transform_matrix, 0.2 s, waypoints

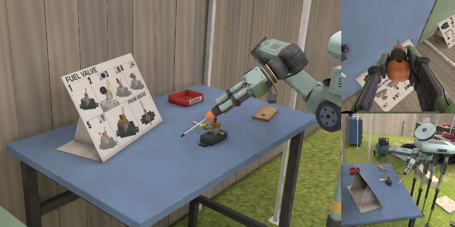R 412 367 204, 49 60 -63, -17 78 61, 31. Base. Camera -384 1311 631, 70 -63 -35, -66 -75 3
matrix: -0.854 -0.167 0.493 0.412 0.194 0.777 0.599 0.367 -0.484 0.606 -0.631 0.204; gripper: 0.031
base: 0.000 0.000 0.000

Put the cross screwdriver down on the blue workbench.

matrix: -0.794 -0.320 0.517 0.403 0.102 0.768 0.632 0.385 -0.600 0.555 -0.577 0.190; gripper: 0.000
